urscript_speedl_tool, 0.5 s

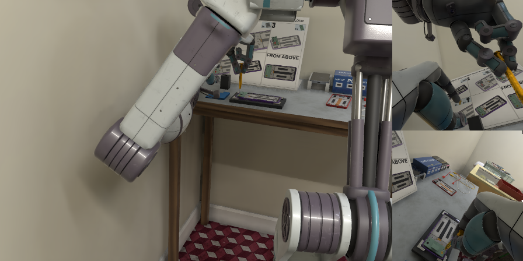R 164 315 1393, 11 99 5, 97 -10 -24, 0, tips 22 50 153, 25 67 154, 9 56 79. L 86 352 1495, 44 36 82, 4 91 -42, 12, tips 22 -35 154, 23 -82 155, 9 -54 92. Base. Camera 1254, 1 37 93, 100 -3 0

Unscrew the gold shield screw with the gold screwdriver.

speedl(in_tool([0.000, 0.002, 0.002, 0.04, 0.05, -0.56]), a=5) # right
rq_move(255) # right
set_thumb([0.000, 0.000, 0.000]) # right
set_index([0.000, 0.000, 0.000]) # right
set_middle([0.000, 0.000, 0.000]) # right
speedl(in_tool([0.000, 0.000, 0.000, 0.00, 0.00, 0.00]), a=5) # left
rq_move(228) # left
set_thumb([0.000, 0.000, 0.000]) # left
set_index([0.000, 0.000, 0.000]) # left
set_middle([0.000, 0.000, 0.000]) # left
set_base([0.000, 0.000, 0.000])
